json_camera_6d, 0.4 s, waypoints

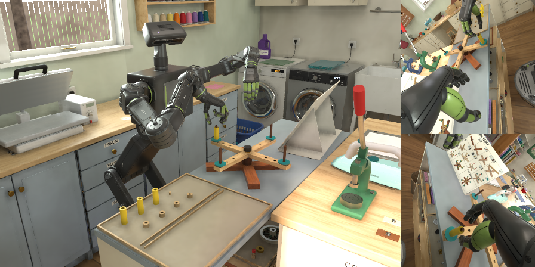R 65 -53 1493, 8 94 34, 98 -14 14, 35, tips 15 22 124, 24 71 125, 6 72 125, -10 40 66, -21 39 60. L 229 -185 1722, 1 93 36, 12 -36 92, 72, tips 15 -3 124, 21 -90 125, 4 -90 126, -12 -91 121, -28 -93 108. Base. Camera 663, -2 -93 -36
{"right": {"position": [0.065, -0.053, 1.493], "rotation": [-0.177, -0.322, 0.930, 0.981, -0.136, 0.140], "gripper": 0.035, "thumb": [0.015, 0.022, 0.124], "index": [0.024, 0.071, 0.125], "middle": [0.006, 0.072, 0.125], "ring": [-0.010, 0.040, 0.066], "little": [-0.021, 0.039, 0.060]}, "left": {"position": [0.229, -0.185, 1.722], "rotation": [-0.992, -0.035, 0.120, 0.125, -0.363, 0.923], "gripper": 0.072, "thumb": [0.015, -0.003, 0.124], "index": [0.021, -0.090, 0.125], "middle": [0.004, -0.090, 0.126], "ring": [-0.012, -0.091, 0.121], "little": [-0.028, -0.093, 0.108]}, "base": [0.000, 0.000, 0.000]}

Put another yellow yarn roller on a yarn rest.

{"right": {"position": [0.038, -0.054, 1.443], "rotation": [-0.162, -0.326, 0.931, 0.984, -0.122, 0.128], "gripper": 0.035, "thumb": [0.015, 0.022, 0.124], "index": [0.024, 0.072, 0.125], "middle": [0.006, 0.072, 0.125], "ring": [-0.010, 0.040, 0.066], "little": [-0.022, 0.039, 0.060]}, "left": {"position": [0.229, -0.185, 1.722], "rotation": [-0.992, -0.034, 0.120, 0.124, -0.364, 0.923], "gripper": 0.072, "thumb": [0.015, -0.003, 0.125], "index": [0.021, -0.090, 0.126], "middle": [0.004, -0.090, 0.125], "ring": [-0.012, -0.091, 0.121], "little": [-0.028, -0.093, 0.108]}, "base": [0.000, 0.000, 0.000]}
